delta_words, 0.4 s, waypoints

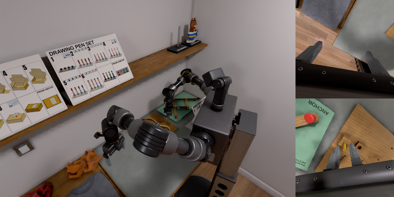R 154 1115 1184, 0 100 0, -1 0 -100, 24. L -197 771 545, 0 100 0, 49 0 87, 110. Base. Camera 1201, -2 59 80, 100 4 0

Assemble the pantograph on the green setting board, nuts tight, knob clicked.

R left 1 down 15 tipaway 0 L tipaway 0 B500500500
